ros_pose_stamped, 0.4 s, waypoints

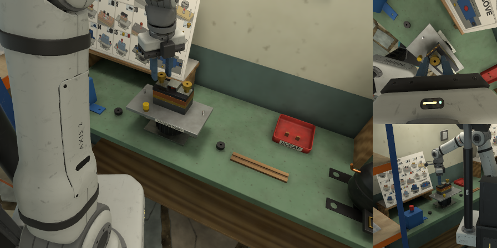R 218 431 195, 0 0 -100, 91 41 0, 32. Base. Camera 206 -188 648, 11 68 -72, 99 -8 8
pose: {position: {x: 0.2176, y: 0.4308, z: 0.1952}, orientation: {x: 0.541, y: 0.841, z: 0.002, w: 0.000}}
gripper: {position: 0.0316}
base: {forward: 0.0000, left: 0.0000, turn_left: 0.000}

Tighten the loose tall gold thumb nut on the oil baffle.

pose: {position: {x: 0.2176, y: 0.4308, z: 0.1941}, orientation: {x: 0.109, y: 0.994, z: 0.000, w: 0.000}}
base: {forward: 0.0001, left: 0.0001, turn_left: 0.000}
